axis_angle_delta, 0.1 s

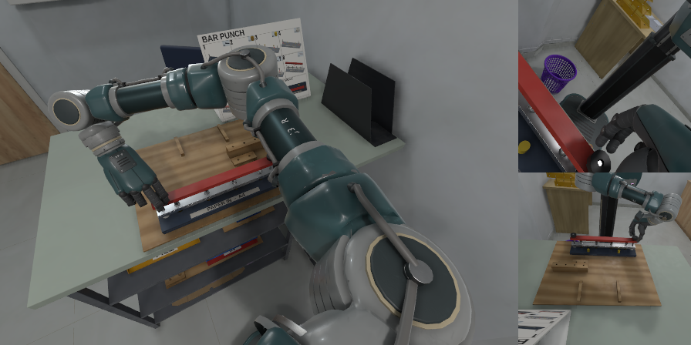R 490 -124 910, 0 0 -100, -100 3 0, 40, tips 15 19 124, 24 74 126, 6 75 125, -10 40 66, -21 39 60. Base. Camera 106 -61 1351, 43 -48 -76, -75 -67 0

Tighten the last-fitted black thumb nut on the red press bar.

position: 0.1 0.0 0.1; rotation: -0.74 -0.50 -0.45 0.2; gripper: 3.2; thumb: 0.0 0.4 0.0; index: 0.0 -0.5 0.0; middle: 0.0 -0.4 0.0; ring: 0.0 0.0 -0.1; little: 0.0 0.0 0.0
base: 0.0 0.0 0.0
